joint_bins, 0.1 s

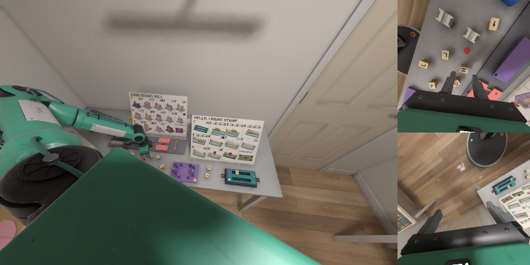R joints 49 77 -25 126 -82 115 -134, 406 -410 494, 0 0 -100, 0 100 0, 110. L joints 69 82 -122 106 67 -41 -13, 339 521 69, 0 -1 -100, 75 67 0, 40. Torso joints 837. Base. Head 29 52. Camera 120 37 822, 54 30 -78, 48 -88 0

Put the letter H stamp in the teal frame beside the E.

128 128 128 128 128 128 128 255 127 127 128 126 129 128 128 93 128 128 128 128 128 128
